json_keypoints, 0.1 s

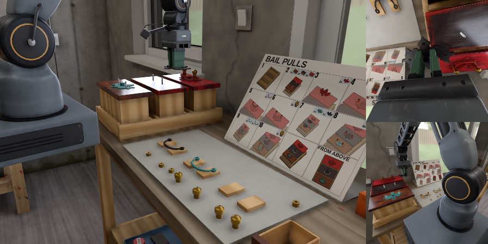R 509 37 235, 0 -1 -100, 10 100 -1, 15. Base. Camera -81 -795 376, 56 76 -32, 80 -60 0
{"arm": {"points": [508.7, 37.5, 354.6, 507.0, 19.3, 234.7, 510.3, 53.8, 234.5]}, "base": [0.0, 0.0, 0.000]}

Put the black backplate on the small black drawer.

{"arm": {"points": [514.5, 103.4, 356.5, 513.5, 93.3, 236.5, 515.5, 113.2, 236.5]}}
